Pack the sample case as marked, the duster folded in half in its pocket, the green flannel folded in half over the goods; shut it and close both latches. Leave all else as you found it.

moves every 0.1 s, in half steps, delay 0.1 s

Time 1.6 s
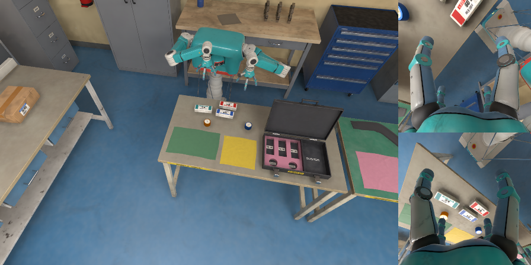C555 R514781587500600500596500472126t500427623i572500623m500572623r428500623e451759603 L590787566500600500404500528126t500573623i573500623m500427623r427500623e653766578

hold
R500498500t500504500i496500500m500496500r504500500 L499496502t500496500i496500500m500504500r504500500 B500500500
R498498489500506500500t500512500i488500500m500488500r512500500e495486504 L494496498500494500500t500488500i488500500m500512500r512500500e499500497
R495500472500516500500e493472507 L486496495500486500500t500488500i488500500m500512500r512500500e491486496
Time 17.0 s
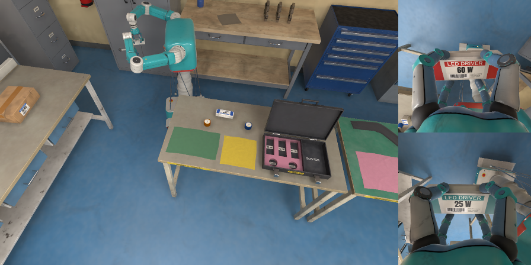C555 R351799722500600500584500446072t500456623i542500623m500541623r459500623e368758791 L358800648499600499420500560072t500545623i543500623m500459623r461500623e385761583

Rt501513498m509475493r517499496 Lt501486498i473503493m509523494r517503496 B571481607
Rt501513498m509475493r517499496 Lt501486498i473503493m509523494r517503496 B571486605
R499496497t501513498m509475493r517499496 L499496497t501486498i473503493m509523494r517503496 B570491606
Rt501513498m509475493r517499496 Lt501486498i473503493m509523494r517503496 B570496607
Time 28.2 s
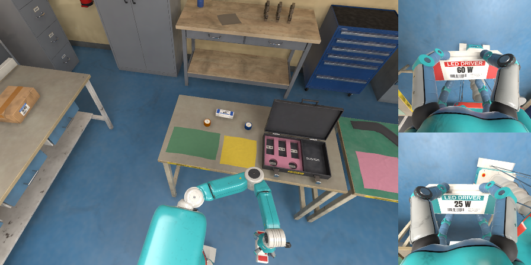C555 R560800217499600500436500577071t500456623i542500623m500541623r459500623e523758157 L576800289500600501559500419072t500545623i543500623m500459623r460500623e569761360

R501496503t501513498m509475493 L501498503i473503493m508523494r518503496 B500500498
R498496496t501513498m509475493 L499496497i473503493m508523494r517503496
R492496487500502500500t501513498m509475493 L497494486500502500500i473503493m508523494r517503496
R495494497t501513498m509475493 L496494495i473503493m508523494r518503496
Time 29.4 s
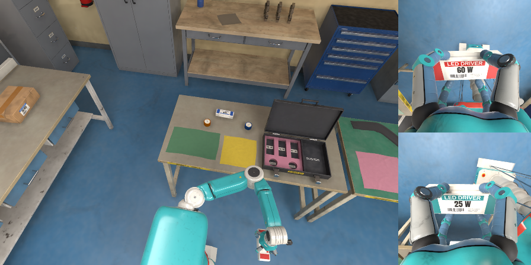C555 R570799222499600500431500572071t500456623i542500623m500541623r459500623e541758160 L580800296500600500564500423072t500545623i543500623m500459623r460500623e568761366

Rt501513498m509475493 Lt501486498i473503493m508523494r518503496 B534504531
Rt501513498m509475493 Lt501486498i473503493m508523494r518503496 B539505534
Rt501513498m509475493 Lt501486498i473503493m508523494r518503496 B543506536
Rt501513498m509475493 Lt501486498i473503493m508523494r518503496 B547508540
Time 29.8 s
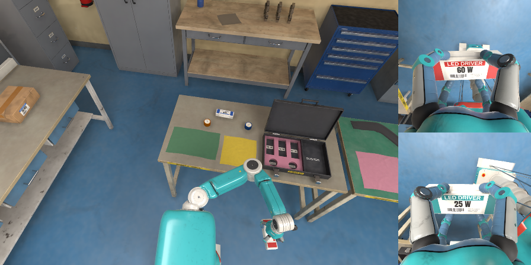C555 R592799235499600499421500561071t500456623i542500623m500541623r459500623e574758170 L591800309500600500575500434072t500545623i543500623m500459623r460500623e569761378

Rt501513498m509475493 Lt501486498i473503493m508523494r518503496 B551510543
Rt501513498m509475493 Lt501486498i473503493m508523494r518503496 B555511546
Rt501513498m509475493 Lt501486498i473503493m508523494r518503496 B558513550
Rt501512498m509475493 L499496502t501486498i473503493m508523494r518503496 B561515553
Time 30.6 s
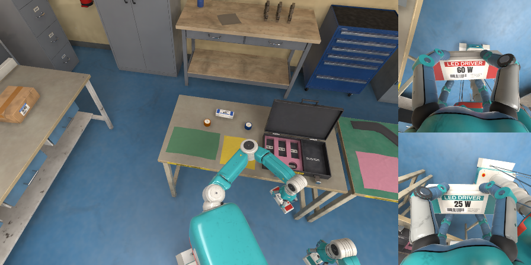C555 R645800284499600499403500525071t500456623i542500623m500541623r459500623e651758214 L615800352500600500595500469072t500545623i543500623m500459623r460500623e568761405

Rt501512498m509475493 L499496502t501486498i473503493m508523494r518503496 B571524560
Rt501512498m509475493 Lt501486498i473503493m508523494r518503496 B571525559
R499496502t501512498m509475493 Lt501486498i473503493m508523494r518503496 B569527557
Rt501513498m509475493 Lt501486498i473503493m508523494r518503496 B567529556
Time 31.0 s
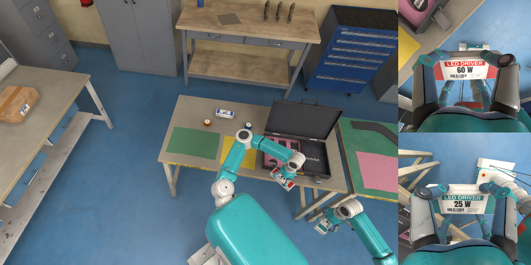C555 R667800325500600499400500500072t500456623i542500623m500541623r459500623e690758258 L622800383500600500600500493072t500545623i543500623m500459623r460500623e563761422

Rt501513498m509475493 Lt501486498i473503493m508523494r518503496 B566531554
Rt501512498m509475493 Lt501486498i473503493m508523494r518503496 B563533550
Rt501512498m509475493 Lt501486498i473502493m508523494r518503496 B560535547
Rt501512498m509475493 Lt501486498i473502493m508523494r518503496 B556536543
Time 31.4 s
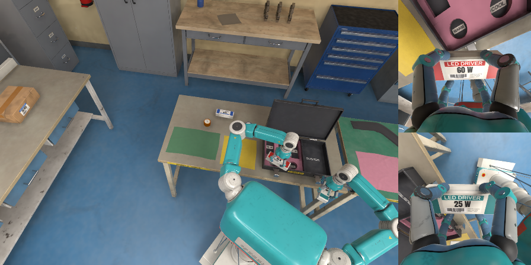C555 R679800367500600499403500477071t500456623i542500623m500541623r459500623e717758307 L621800413500600500599500517072t500545623i543500623m500459623r460500623e555761437

Rt501512498m509475493 Lt501486498i473502493m508523494r518503496 B552538538
Rt501512498m509475493 Lt501486498i473502493m508523494r518503496 B547539533
Rt501512498m509475493 Lt501486498i473502493m508523494r518503496 B542541528
Rt501512498m509475493 Lt501486498i473502493m508523494r518503496 B538542522
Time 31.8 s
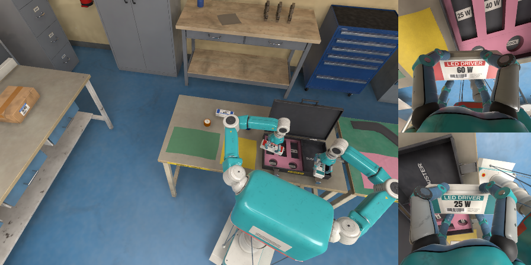C555 R682800402500600499409500459072t500456623i542500623m500541623r459500623e730758350 L617800436500600500594500535072t500545623i543500623m500459623r460500623e547761448

Rt501512498m509475493 Lt501486498i473502493m508523494r518503496 B532544516
Rt501512498m509475493 Lt501486498i473502493m508523494r518503496 B526545510
Rt501512498m509475493 Lt501486498i473502493m508523494r518503496 B520546503
R499494494t501512498m509475493 Lt501486498i473502493m508523494r518502496 B514547496
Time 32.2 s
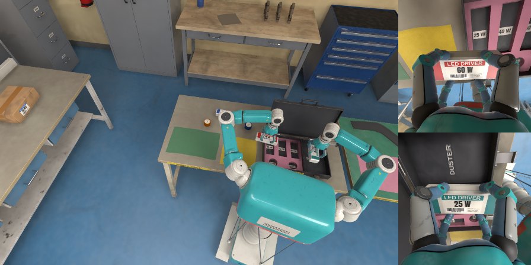C555 R680800428500600499415500447071t500456623i542500623m500541623r459500623e735758384 L611800453500600500588500547072t500545623i543500623m500459623r460500623e540761455

Rt501512498m509475493 Lt501486498i473502493m508523494r518502496 B508548490
Rt501512498m509475493 Lt501486498i473502493m508523494r518502496
Rt501512498m509475493 Lt501486498i473502493m508523494r518502496
Rt501512498m509475493 L503494495t501486498i473502493m508523494r518502496
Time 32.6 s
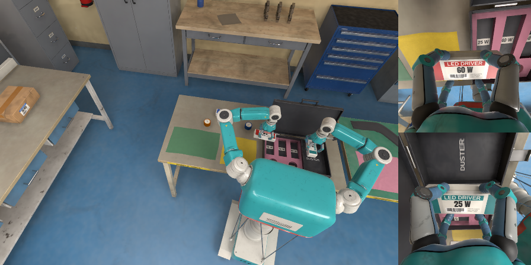C555 R682799431500600499414500448071t500456623i542500623m500541623r459500623e737758384 L613800457500600500589500546072t500545623i543500623m500459623r460500623e543761460

Rt501512498m509475493 Lt501486498i473502493m508523494r518502496
Rt501512498m509475493 Lt501486498i473502493m508523494r518502496
Rt501512498m509475493 Lt501486498i473502493m508523494r518502496
Rt501512498m509475493 Lt501486498i473502493m508523494r518502496
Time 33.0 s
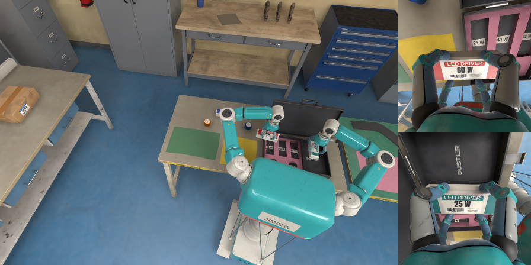C555 R683800430500600499414500448071t500456623i542500623m500541623r459500623e737758385 L613800457500600500589500546072t500545623i543500623m500459623r460500623e543761460

Rt501512498m509475493 Lt501486498i473502493m508523494r518502496
Rt501512498m509475493 Lt501486498i473502493m508523494r518502496
Rt501512498m509475493 Lt501486498i473502493m508523494r518502496
Rt501512498m509475493 Lt501486498i473502493m508523494r518502496 B500500501
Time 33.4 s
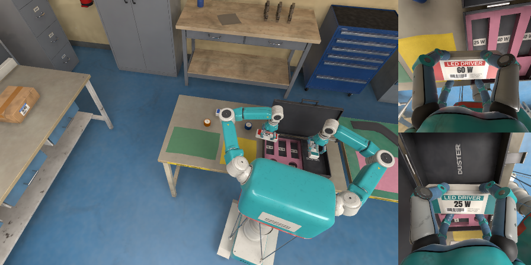C555 R682799431500600499415500448071t500456623i542500623m500541623r459500623e737758385 L613800457500600500589500546072t500545623i543500623m500459623r460500623e542761460

Rt501512498m509475493 Lt501486498i473502493m508523494r518502496 B497500510
Rt501512498m509475493 Lt501486498i473502493m508523494r518502496 B489499532
Rt501512498m509475493 L493494493t501486498i473502493m508523494r518502496 B483500545
R493490493t501512498m509475493 Lt501486498i473502493m508523494r518502496 B483501552
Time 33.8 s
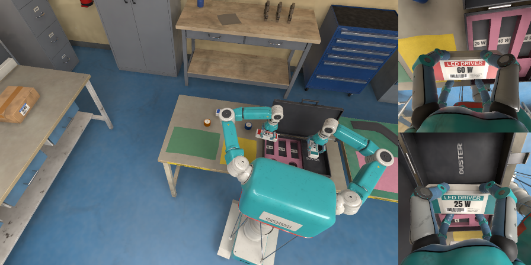C555 R681800432500600499416499446071t500456623i542500623m500541623r459500623e736758387 L611801457499600500588501548072t500545623i543500623m500459623r460500623e540761457

Rt501512498m509475493 Lt501486498i473502493m508523494r518502496 B486503547
Rt501512498m509475493 Lt501486498i473502493m508523494r518502496 B492504534
Rt501512498m509475493 Lt501486498i473502493m508523494r518502496
R502496497t501512498m509475493 L501494498t501486498i473502493m508523494r518502496
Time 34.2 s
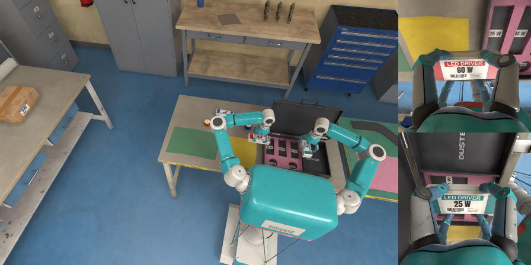C555 R669800434501600499422500437071t500456623i542500623m500541623r459500623e730758396 L597800450500600500582500558072t500545623i543500623m500459623r460500623e527761443

Rt501512498m509475493 L502494497t501486498i473502493m508523494r518502496
Rt501512498m509475493 Lt501486498i473502493m508523494r518502496
Rt501512498m509475493 Lt501486498i473502493m508523494r518502496
Rt501512498m509475493 L500496500t501486498i473502493m508523494r518502496
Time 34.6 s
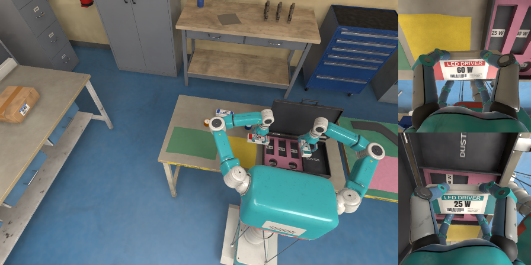C555 R669799433500600499423500437071t500456623i542500623m500541623r459500623e730758396 L597800449500600500581500558072t500545623i543500623m500459623r460500623e527761442

Rt501512498m509475493 Lt501486498i473502493m508523494r518502496
Rt501512498m509475493 Lt501486498i473502493m508523494r518502496
Rt501512498m509475493 Lt501486498i473502493m508523494r518502496
Rt501512498m509475493 Lt501486498i473502493m508523494r518502496 B500500500
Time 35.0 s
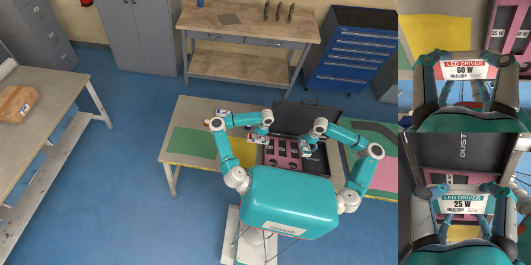C555 R669799433500600499423500436071t500456623i542500623m500541623r459500623e730758396 L597800450500600500581500558072t500545623i543500623m500459623r460500623e527761442

R487488505t501512498m509475493 L489488498t501486498i473502493m508523494r518502496e489488495
R468480515500502500500t501512498m509475493 L475478497t501486498i473502493m508523494r518502496e472468488
R445482528t501512498m509475493 L452482499t501486498i473502493m508523494r518502496e452474482
R428492538503504499500t501512498m509475493 L432492500t501486498i473502493m508523494r518502496e438494477
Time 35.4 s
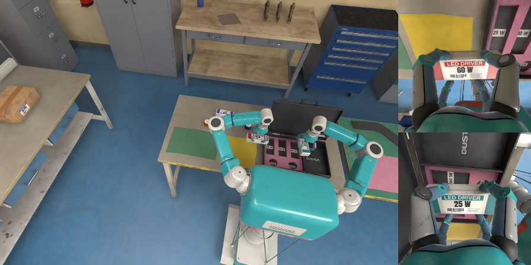C555 R665797436500600499422500437071t500456623i542500623m500541623r459500623e723757401 L594798450500600500581500558072t500545623i543500623m500459623r460500623e521757440

R416506544t501512498m509475493 L427510501t501486498i473502493m508523494r518502496e433506474
R409520544503504499500t501512498m509475493 L432526500t501486498i473502493m508523494r518502496e434512472
R408534539502504501500t501512498m509475493 L451532498t501486498i473502493m508523494r518502496
R412542537t501512498m509475493 L472526498t501486498i473502493m508523494r518502496
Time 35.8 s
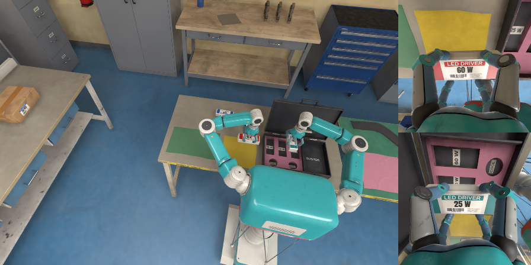C555 R646801446501600500420501439071t500456623i542500623m500541623r459500623e705758410 L579802450500600500581500558072t500545623i543500623m500459623r460500623e508759434

R424552533503502499500t501512498m509475493 L488516497t501486498i473502493m508523494r518502496
R440556531504504501500t501512498m509475493 L497504498t501486498i473502493m508523494r518502496
R457552524t501512498m509475493 Lt501486498i473502493m508523494r518502496
R474544514t501512498m509475493 Lt501486498i473502493m508523494r518502496
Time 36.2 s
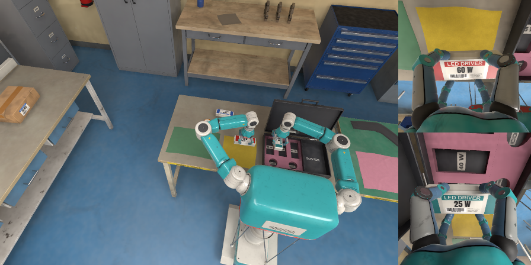C555 R630813453500600501419501441071t500456623i542500623m500541623r459500623e690765414 L576805450500600500581500558072t500545623i543500623m500459623r460500623e506760434

R487526505t501512498m509475493 Lt501486498i473502493m508523494r518502496
Rt501512498m509475493 Lt501486498i473502493m508523494r518502496
Rt501512498m509475493 Lt501486498i473502493m508523494r518502496
Rt501512498m509475493 Lt501486498i473502493m508523494r518502496
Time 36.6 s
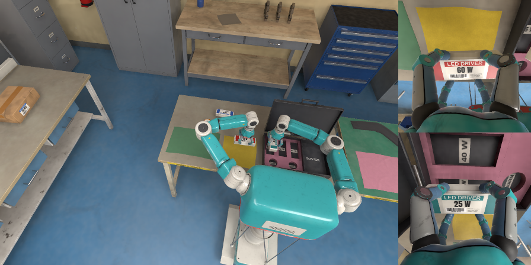C555 R628818455500600502419501441071t500456623i542500623m500541623r459500623e688767414 L576805450500600500581500558072t500545623i543500623m500459623r460500623e506760434

Rt501512498m509475493 Lt501486498i473502493m508523494r518502496
R497508498t501512498m509475493 Lt501486498i473502493m508523494r518502496
R494526498500502500500t501512498m509475493 Lt501486498i473502493m508523494r518502496
R491534499t501512498m509475493 Lt501486498i473502493m508523494r518502496
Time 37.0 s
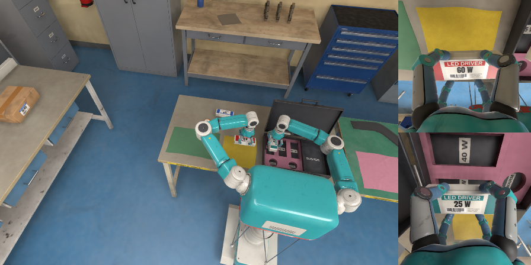C555 R627820455500600502419501441071t500456623i542500623m500541623r459500623e688769414 L576805450500600500581500558072t500545623i543500623m500459623r460500623e506760434

R493534500499502502500t501512498m509475493 Lt501486498i473502493m508523494r518502496
R496530499t501512498m509475493 Lt501486498i473502493m508523494r518502496
R497524501t501512498m509475493 Lt501486498i473502493m508523494r518502496
R500520500t501512498m509475493 Lt501486498i473502493m508523494r518502496
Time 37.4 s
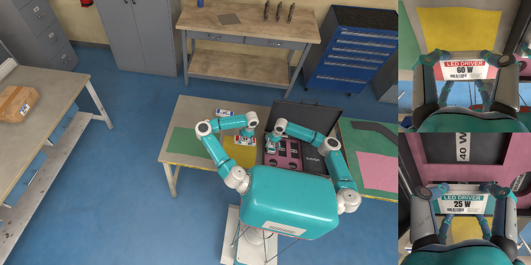C555 R626828455499600501418500442071t500456623i542500623m500541623r459500623e687773414 L576805450500600500581500558072t500545623i543500623m500459623r460500623e506760434

R498520499t501512498m509475493 Lt501486498i473502493m508523494r518502496
R496520499t501512498m509475493 Lt501486498i473502493m508523494r518502496
Ri473500493r525500493 Lt501486498i473502493m508523494r518502496
Lt501486498i473502493m508523494r518502496
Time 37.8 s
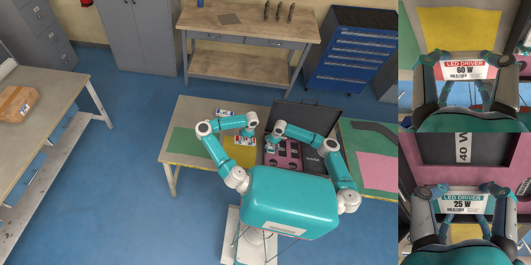C555 R627831455499600501418500442072t500456623i542500623m500541623r460500623e687775414 L577805449500600500581500558072t500545623i543500623m500459623r460500623e506760434

Lt501486498i473502493m508523494r518502496
R496506499t500511498i476500494m500477494r522500494 Lt501486498i473502493m508523494r518502496
Rt500505500i489500499m500489499r510500499 L497492491t501486498i473502493m508523494r518502496
Rt500499500i500500501m500501500r499500500 L494486477t501486498i473502493m508523494r518502496
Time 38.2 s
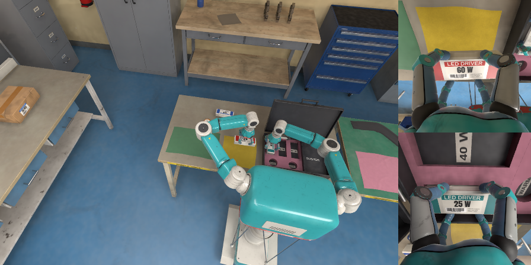C555 R627831455498600501418499442072t500456623i543500623m500541623r460500623e687775414 L576805449500600500581500558072t500545623i543500623m500459623r460500623e506760434

Rt500498500i501500500m500502500r498500500 L490486462t501486498i473502493m508523494r518502496
R496504499t500497500i502500500m500503500r497500500 L486490449t501486498i473502493m508523494r518502496
R494488501t500497500i503500500m500504500r495500500e492484502 L487496452t501486498i473502493m508523494r518502496
R494464501t500493500i507500500m500511500r488500500 L489500463t501487498i473502493m508524494r518502496
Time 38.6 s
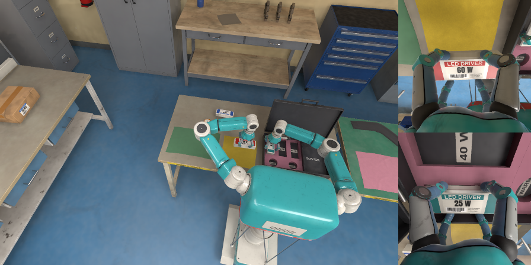C555 R627831455498600501418499442077t500452623i546500623m500542623r459500623e687774414 L575804440500600501581500558072t500545623i543500623m500459623r460500623e503758431

R501438498i507500500m500512500r487500500 L493500478t501487498i473502493m508524494r518502496
R516424491t500497500i505500500m500508500 Lt501486498i473502493m508523494r518502496
R538424480t500501500i502500500m500503500r496500500 Lt501486498i473502493m508523494r518502496
R562430470m500499500r501500500 Lt501486498i473502493m508523494r518502496
